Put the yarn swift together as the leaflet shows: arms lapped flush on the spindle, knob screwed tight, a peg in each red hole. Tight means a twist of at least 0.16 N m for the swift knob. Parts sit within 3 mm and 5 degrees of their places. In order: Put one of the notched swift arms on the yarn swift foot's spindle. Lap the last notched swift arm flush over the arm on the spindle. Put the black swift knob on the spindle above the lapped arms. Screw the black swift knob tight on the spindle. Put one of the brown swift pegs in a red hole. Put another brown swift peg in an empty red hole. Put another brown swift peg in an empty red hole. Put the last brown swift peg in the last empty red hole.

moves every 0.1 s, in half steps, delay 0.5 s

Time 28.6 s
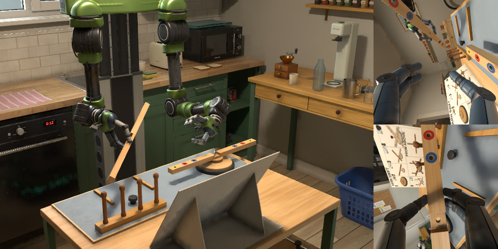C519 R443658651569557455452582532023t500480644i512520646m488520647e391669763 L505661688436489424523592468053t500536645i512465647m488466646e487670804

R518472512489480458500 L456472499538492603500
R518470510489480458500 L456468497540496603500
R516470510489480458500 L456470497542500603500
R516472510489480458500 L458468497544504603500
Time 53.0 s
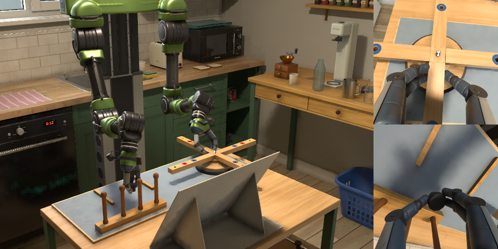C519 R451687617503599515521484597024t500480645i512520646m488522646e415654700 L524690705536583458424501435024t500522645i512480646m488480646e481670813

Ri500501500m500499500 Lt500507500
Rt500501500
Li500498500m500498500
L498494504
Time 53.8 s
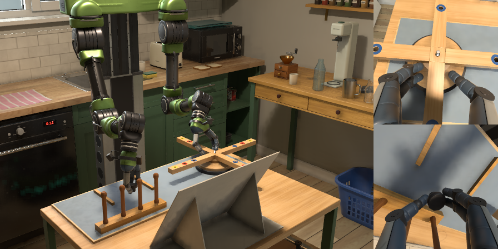C519 R451687617503599515521484597026t500479646i512521646m488522647e415654700 L524689705536583458424501435049t500533645i512468647m488468646e481670813

L503430536500496500500
L527440552500490500500
Rt500502500i500499500m500498499 L555458569500484500500
Rt500505499i500497500m500496499 L577472583500478500500
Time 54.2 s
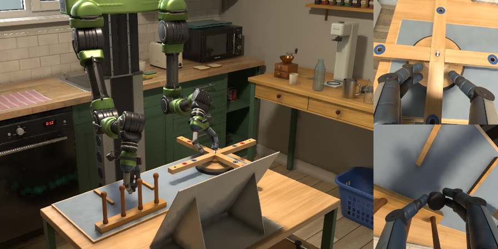C519 R451687617503599515521484597026t500479646i512521646m488522647e415654700 L523686705536583458424501435049t500534645i512467647m488468646e481670813

Rt500506498i500496499m500495498 L592482592500476500500
Rt500505499m500496499 L598486594500474498500
Rt500503499i500498499 L600488596500474498500
Rt500502500i500499500m500497500 L600488594500474498500
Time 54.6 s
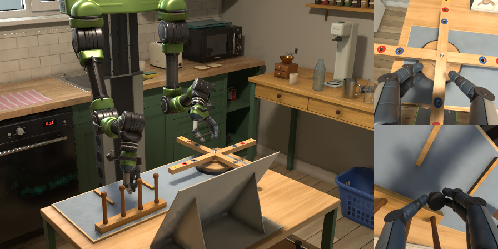C519 R451687617503599515521484597026t500478645i512521646m488522647e415654700 L525675711538583459426501433049t500534645i512467647m488468646e481670813

Rt500502500m500498500 L600488596500474498500
Rt500501500 L600488596500472498500
Ri500499500 L600488596500472498500
Rt500501500m500498499 L602488596500472498500
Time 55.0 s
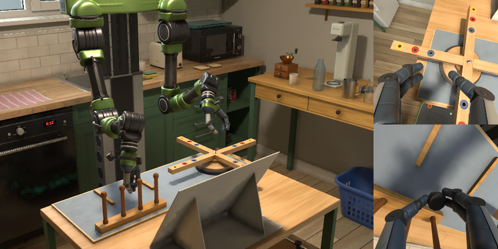C519 R451687617503599515521484597024t500480645i512520646m488522646e415654700 L540672726543583464435500424049t500534645i512467647m488468646e478670815

L602488594500474498500
Ri500500499 L600488594500474498500
Rt500501500i500501500m500499500 L598488592500474498500
L585490580500476498500
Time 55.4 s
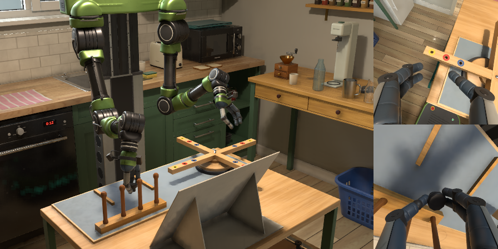C519 R451687617503599515521484597025t500479645i512521646m488522647e415654700 L557670742548583470447500415049t500534645i512467647m488468646e477670814

L565490563500482498500
L543494541502488498500
hold
L508498510
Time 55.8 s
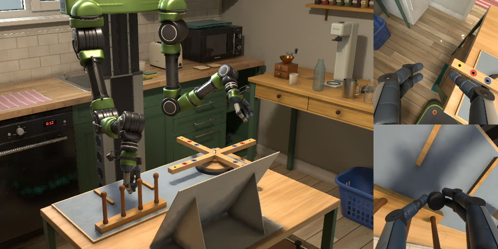C519 R451687617503599515521484597026t500479646i512521646m488522646e415654700 L573668757552582477460499408049t500534645i512467647m488468646e482670810

L500498504500498500500
hold
hold
R498514502
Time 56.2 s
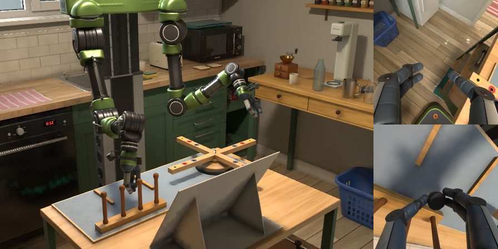C519 R451687617503599515521484597026t500479646i512522646m488522647e415654700 L584667767555582482469500405049t500534645i512467647m488468646e488670808

R498530502
R498548502
R498556502
R498552502
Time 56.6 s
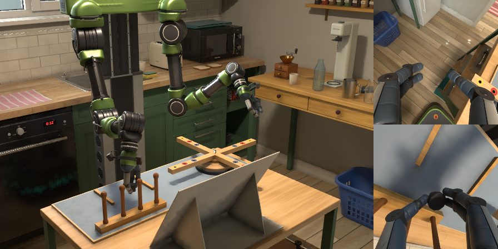C519 R451687617503599515521484597026t500479646i512522646m488522647e415654700 L585667768555582483470500405049t500534645i512467647m488468646e489670808

R498540502
R498526502
R498516502
hold
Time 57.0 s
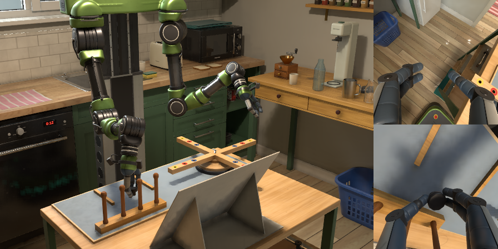C519 R451692617503599516521484597026t500479646i512522646m488522647e415654701 L585667768555582483470500405049t500534645i512467647m488468646e489670808

R500502500
Rm500499500
hold
hold
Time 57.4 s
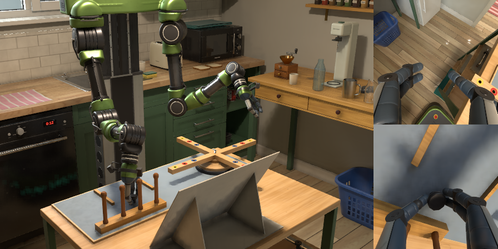C519 R451699617503599516521484597026t500479646i512522646m488522647e414655702 L585667768555582483470500405049t500534645i512467647m488468646e489670808

hold
hold
R498500500
hold
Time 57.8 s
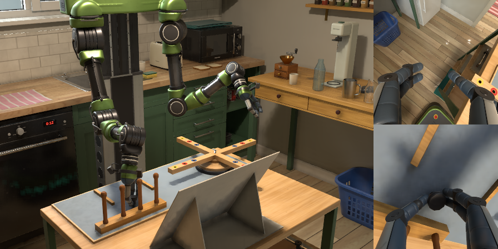C519 R451700617503599515521484597026t500479646i512522646m488523647e414655702 L585667768555582483470500405049t500534645i512467647m488468646e489670808

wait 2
Rm500499500
Rt500499500i500501500m500501500
Rt500497500i500502500m500502500
Rt500496500i500504500m500504500
Rt500494500i500505500m500505500
Rt500485500i500510500m500510500
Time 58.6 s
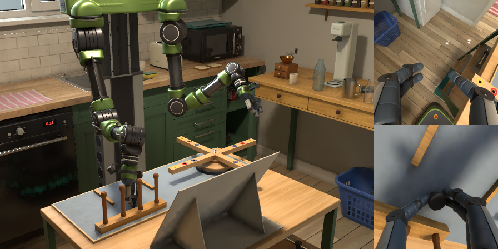C519 R451700617503599515521484597026t500479646i512522647m488523647e414655702 L585667768555582483470500405049t500534645i512467647m488468646e489670808

Rt500484500i500508500m500507499
Rt500485500
Rt500489500
Rt500492500
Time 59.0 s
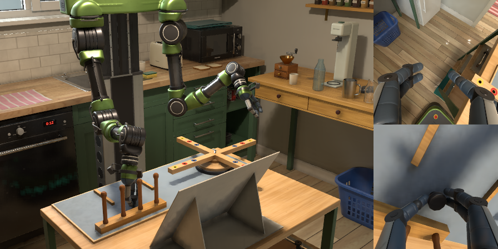C519 R451700617503599515521484597030t500478645i512524647m488526647e414655702 L585667768555582483470500405049t500534645i512467647m488468646e489670808

R498500498
R498498496
R500494494t500497501
R500492494t500499501
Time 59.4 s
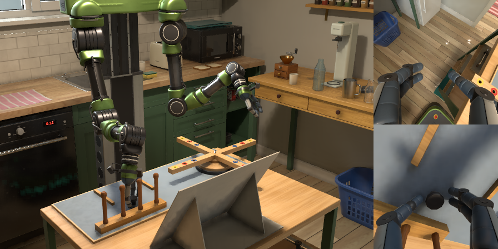C519 R451699617503599515521485597051t500465645i512533647m488533646e414655702 L585667768555582483470500405049t500534645i512467647m488468646e489670808

Rt500501501
R500494500t500505500
Rt500505500
Rt500504500
hold
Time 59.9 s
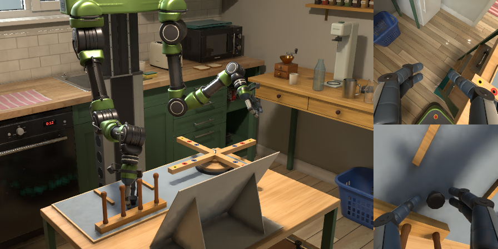C519 R451699617503599515521484597056t500460645i512533647m488533646e414655702 L585667768555582483470500405049t500534645i512467647m488468646e489670808

R498498500
Rt500501500
hold
hold
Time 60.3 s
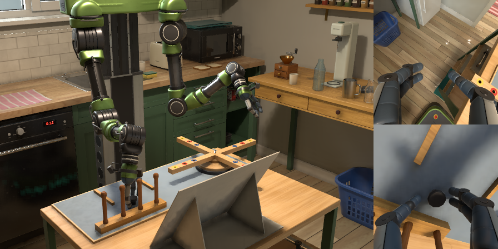C519 R451698616503599515521484597053t500463646i512533647m488533646e415655701 L585667768555582483470500405049t500534645i512467647m488468646e489670808

R498498502t500503500i500497500m500497500
R498496502t500506499i500496500
R496496502t500503500i500497500
R496496502t500506499i500495499m500496500
Rt500499500i500499500m500499500
Ri500501500
hold
Ri500501500
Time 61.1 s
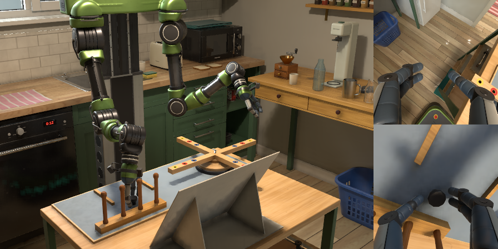C519 R451698616503599515521484597046t500468645i512531647m488532646e415655701 L585667768555582483470500405049t500534645i512467647m488468646e489670808

hold
hold
Rt500504500i500495500m500495500
hold
Rt500504500
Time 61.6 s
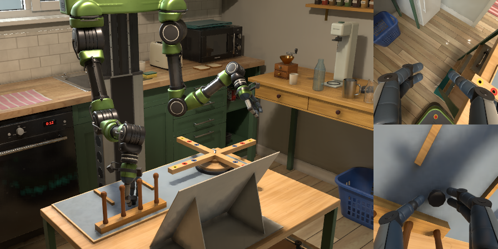C519 R451698616503599515521484597044t500469645i512530646m488530646e415655701 L585667768555582483470500405049t500534645i512467647m488468646e489670808

Rt500504500i500495500m500496500
Rt500504500m500496500
Rt500504500m500496500
Rt500506499i500496499m500495499
Rt500514495i500490497m500489497
R498496502t500519493i500486495m500485495
R498490502t500515494i500488496m500487496
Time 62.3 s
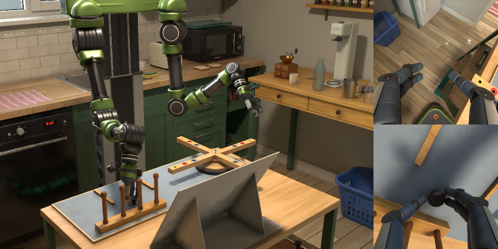C519 R451698616503599515521484597032t500474645i512524646m488524646e415655701 L585667768555582483470500405049t500534645i512467647m488468646e489670808

R498474502t500514495m500486495
R498454502t500513496i500489497m500487496
R498442502
R500442500t500512496
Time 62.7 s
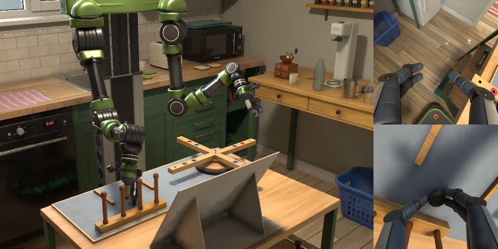C519 R451698616503599515521484597027t500478645i512521646m488523646e415655701 L585667768555582483470500405049t500534645i512467647m488468646e489670808

R500456500i500490497m500488497
R500474502m500489497
R498488502t500511497i500491498
hold
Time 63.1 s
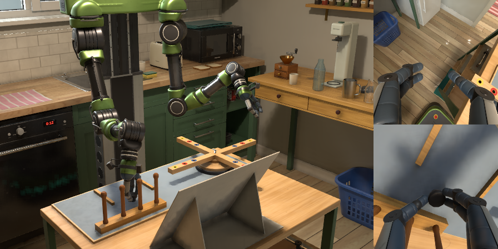C519 R451693616503599515521484597026t500478644i512521646m488522646e415655701 L585667768555582483470500405049t500534645i512467647m488468646e489670808

hold
Ri500492498m500490497
Rt500510497i500493498m500491498
R498492502t500509497e500492500 L498492502e502492500
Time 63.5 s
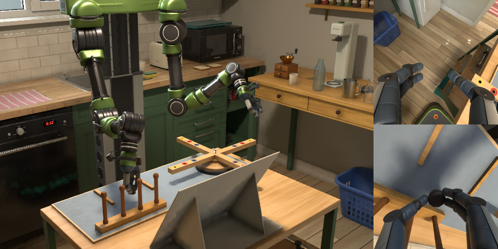C519 R451687616503599515521484597027t500478645i512521646m488522646e415653699 L585667768555582483470500405049t500534645i512467647m488468646e489670808

R498480502e500480500 L498480502e502480500
R498464502i500494498m500492497e500464500 L498464502e502464500
R498450502e502452498 L498448502e504452500
R498436502t500508498m500492498e502444496 L498436502e510446498
R500432502e502442496 L500434502e510446498
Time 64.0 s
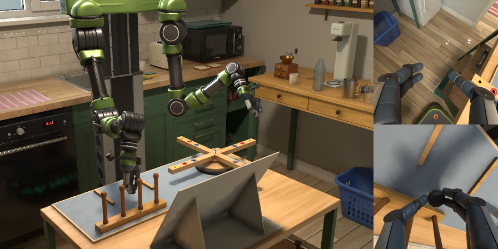C519 R451687616503599515521484597027t500477645i512521646m488522646e415653699 L585667768555582483470500405049t500534645i512467647m488468646e489670808

R500436500t500509497i500493498m500491498e502444496 L500438500e508446498
R500442500e502444498 L498442500e504446498
R498444500e502444498 L498444500e502446500
R498446502e500446500 L498446502e500446500
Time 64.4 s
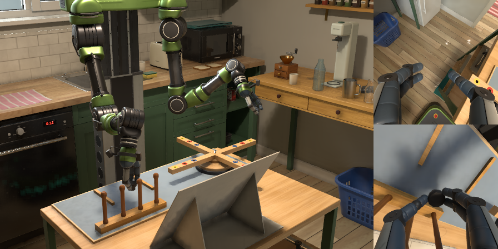C519 R451682616503599515521484597027t500477645i512521646m488522646e415649699 L585662768555582483470500405049t500534645i512467647m488468646e489665808

R498446502e500446500 L498448502e500446500
R498448502e500446500 L498448502e500446500
R498446502e500444498 L498446502e502446500
R498446502e500444498 L498444502e502446500
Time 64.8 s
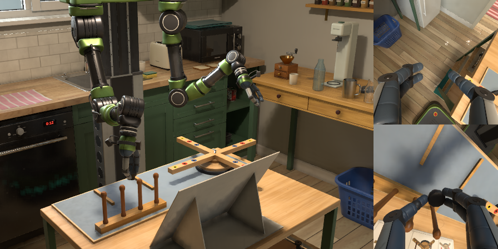C519 R451671616503599515521484597027t500477645i512521646m488522647e416640699 L585652768555582483470500405049t500534645i512467647m488468646e490656808

R498444502e500444498 L498444502e502446500
R498446502e500444500 L498446502e502446500
R498450502e500446500 L498450502e498446500
R498460502e500450502 L498460502e494448502
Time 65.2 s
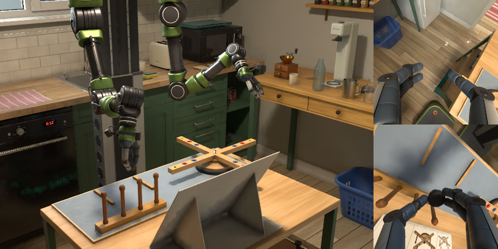C519 R451663616503599515521484597027t500477645i512521646m488522647e416631699 L585643768555582483470500405049t500534645i512467647m488468646e490648808

R498474502e500464502 Le494464500
hold
hold
hold
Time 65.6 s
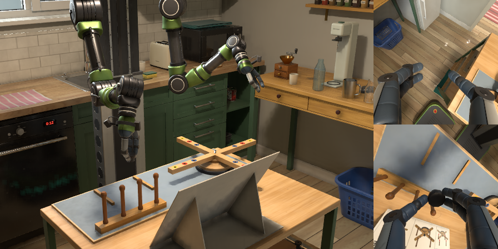C519 R451654616503599515521484597027t500477645i512521646m488522647e416622699 L585634768555582483470500405049t500534645i512467647m488468646e490639808

R510500512500496500500
R524500526500490500500
R549506551500478500500
R569508571500470500500
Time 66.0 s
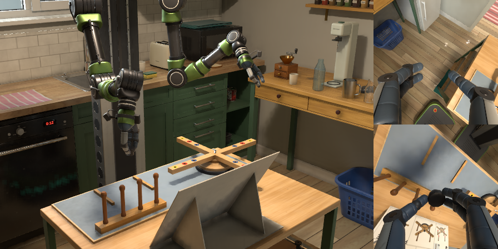C519 R451649616503599515521484597027t500477645i512521646m488522647e415615699 L585630768555582483470500405049t500534645i512467647m488468646e489632808

R588512588500462500500
R596512596500460500500 L500498502
R598514598502458500500
R598514600502458500500
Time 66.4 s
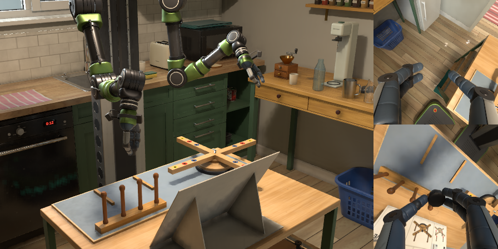C519 R453649618503599516518484597027t500477645i512521646m488522647e416616700 L585629768555582483470500405049t500534645i512467647m488468646e489632808

R598514600502456500500
R598514600500456498500
R598514598500456498500
R598514600500458498500
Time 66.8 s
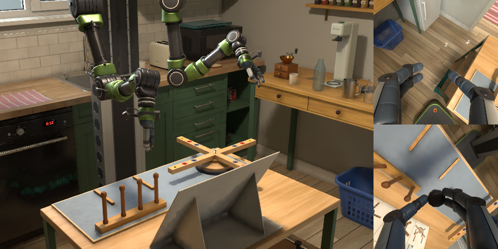C519 R467651632499599515497485599027t500477645i512521646m488522647e419619707 L585629768555582483470500405049t500534645i512467647m488468646e489632808

R598514600502458500500
R598514600502458500500
R598514598500458498500
R598514600500458498500
